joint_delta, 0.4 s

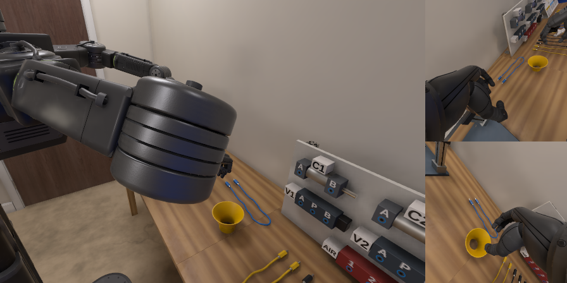R joints 95 85 -124 133 32 -49 70, 409 -310 215, 0 0 -100, 100 2 0, 35, tips 13 16 104, 20 63 105, 5 63 105, -8 34 55, -18 33 50. L joints 92 28 -104 93 97 -42 24, 516 -19 288, -29 -17 -94, -71 69 10, 22, tips 13 -15 90, 14 -63 91, 5 -37 62, -8 -33 56, -18 -33 50. Torso joints 847. Base. Camera 17 -661 590, 66 61 -44, 69 -73 2

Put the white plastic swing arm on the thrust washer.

R500492501498501496505501t500500500m500500500r500500499l501500500 L497502502496505499491500t500501500m500500500l501500499 B443433502
